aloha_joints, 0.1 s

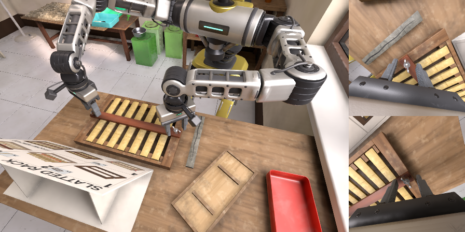R joints -63 143 44 76 -61 69 32, 531 -294 61, 0 -2 -100, -12 -99 2, 49. L joints 95 18 -95 88 -86 87 -57, 457 31 62, 0 0 -100, 80 -60 0, 49. Torso joints 289. Base. Camera 754 202 553, -54 -32 -77, -49 87 -2
[1.652, 0.311, -1.651, 1.535, -1.492, 1.519, -0.999, 0.44, -1.095, 2.497, 0.761, 1.332, -1.069, 1.213, 0.560, 0.44, 0.289, 0.000, 0.000, 0.000]

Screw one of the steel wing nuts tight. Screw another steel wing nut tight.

[1.683, 0.306, -1.677, 1.534, -1.461, 1.505, -0.529, 0.44, -1.118, 2.470, 0.828, 1.328, -1.110, 1.254, 0.089, 0.44, 0.284, 0.000, 0.000, 0.000]
